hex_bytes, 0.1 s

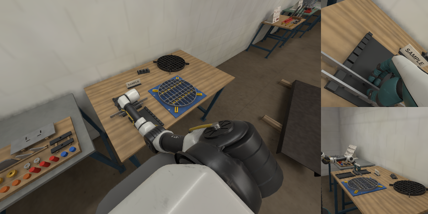R -244 668 527, 0 100 0, -60 0 80, 12, tips 15 33 124, 24 60 125, 6 61 125, -10 40 66, -21 40 59. Base. Head -38 52. Camera 699, 0 79 61, 100 0 0

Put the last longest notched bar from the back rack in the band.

800800800800800800F98800800800800800800800800800800800800800800800800800800800800
